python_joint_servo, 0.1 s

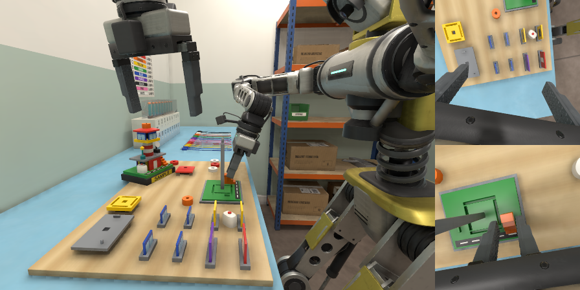R joints 85 28 -103 127 -123 84 101, 360 -60 58, 35 1 -94, 4 -100 0, 26. L joints 104 47 -85 88 -69 100 -67, 463 214 261, -8 -21 -97, -93 37 -1, 110. Torso joints 380. Base. Camera 349 543 274, 8 -97 -22, -100 -8 0
right.servo_j([1.488, 0.488, -1.800, 2.218, -2.146, 1.464, 1.769])
right.gripper.move(0.026)
left.servo_j([1.811, 0.827, -1.488, 1.533, -1.202, 1.746, -1.167])
left.gripper.move(0.110)
torso.move(0.380)
base.move(0.000, 0.000, 0.000)

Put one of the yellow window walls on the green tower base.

right.servo_j([1.510, 0.486, -1.796, 2.273, -2.150, 1.460, 1.714])
left.servo_j([1.802, 0.892, -1.488, 1.563, -1.203, 1.712, -1.053])
